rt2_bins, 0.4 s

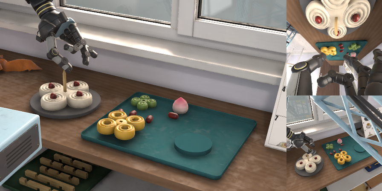R 714 92 166, -19 -62 -76, 96 -29 0, 53, tips 0 -37 177, 30 118 162, 0 39 179, -30 -25 119. Camera -548 -597 716, 85 31 -42, 35 -94 2

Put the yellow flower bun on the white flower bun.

0 128 128 128 128 128 128 136 128 122 128 128 123 131 128 133 128 128 128 128
